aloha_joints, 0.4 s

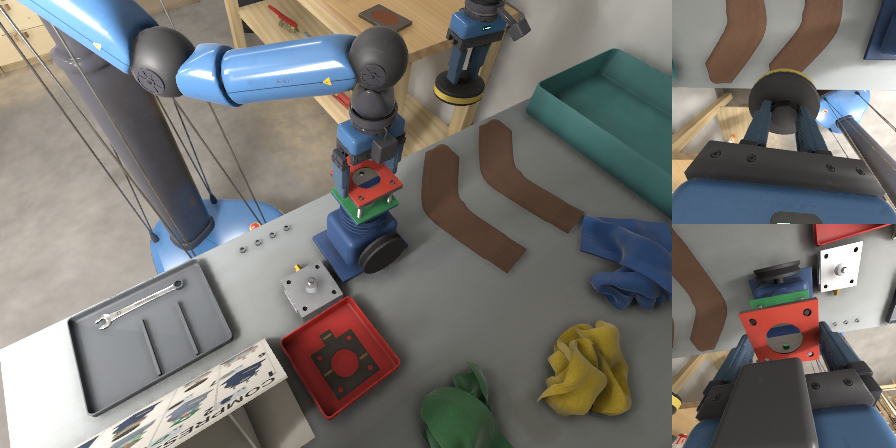R joints -17 43 63 0 -106 45, 644 -38 1082, 0 0 -100, -46 -89 0, 92. L joints 8 49 56 0 -105 135, 689 298 1107, 0 0 -100, -60 -80 0, 36. Torso joints 829. Base. Camera 830 -452 1589, -29 49 -82, 86 51 0
[0.136, 0.854, 0.985, 0.003, -1.838, 2.357, 0.38, -0.305, 0.754, 1.099, 0.005, -1.855, 0.786, 0.98, 0.829, 0.000, 0.000, 0.000]

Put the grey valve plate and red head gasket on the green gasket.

[0.136, 0.853, 0.988, 0.003, -1.840, 2.357, 0.00, -0.306, 0.746, 1.076, 0.004, -1.822, 0.785, 0.87, 0.829, 0.000, 0.000, 0.000]
